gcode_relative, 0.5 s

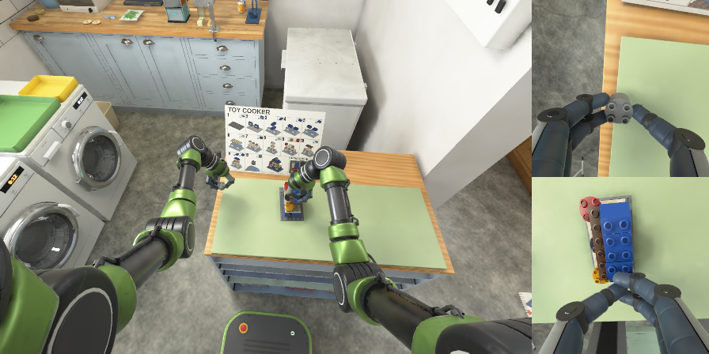R 558 -74 143, 0 -1 -100, 10 -100 1, 0, tips 0 0 143, 12 0 144, -12 3 145. L 625 241 80, 0 0 -100, 3 -100 0, 24, tips 0 21 145, 12 -21 147, -12 -19 147. Base. Camera 105 7 934, 56 5 -83, 9 -100 0

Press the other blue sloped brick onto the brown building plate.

T1 G91 G1 X-0.5 Y-1.3 Z-5.2
T2 G91 G1 X0.0 Y0.0 Z0.0 A0.0 B0.0 C0.0 S9.2
